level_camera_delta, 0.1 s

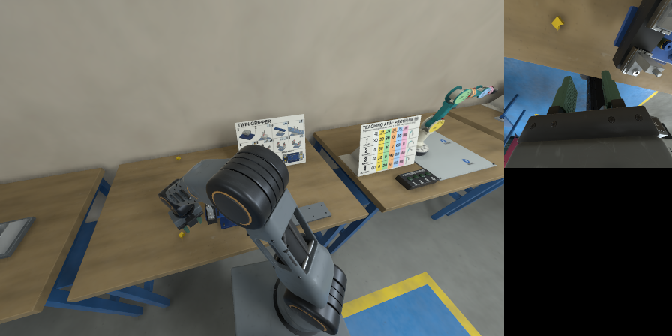R -227 605 292, 0 100 0, 75 0 66, 43. Base. Head -10 46. Camera 763, 0 72 69, 100 0 0

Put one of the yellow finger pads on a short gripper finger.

R449524506500477501500 B500500500 E501500
